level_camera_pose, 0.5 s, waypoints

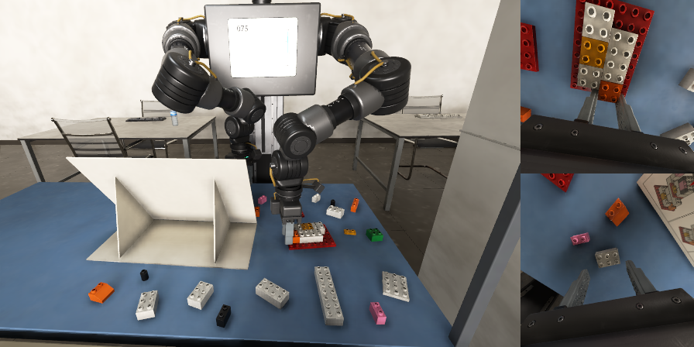R -70 363 775, 0 100 0, -60 0 -80, 62. L 65 411 547, 0 100 0, 7 0 -100, 31. Base. Camera 436, -1 38 92, 100 2 0
R483591444500600500440500420062 L516603387500600500507500400031 B500500500

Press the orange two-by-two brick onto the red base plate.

R483591443500600500440500420062 L516603387500600500507500400000
